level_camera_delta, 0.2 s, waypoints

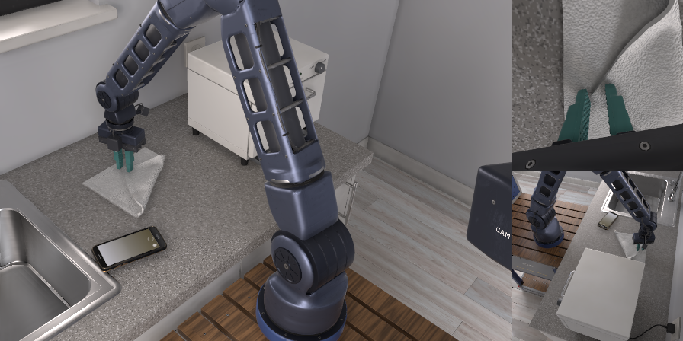R -291 913 1163, 0 100 0, 94 0 -35, 19. Camera 934, 4 61 79, 100 -7 0

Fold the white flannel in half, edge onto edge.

R500502500
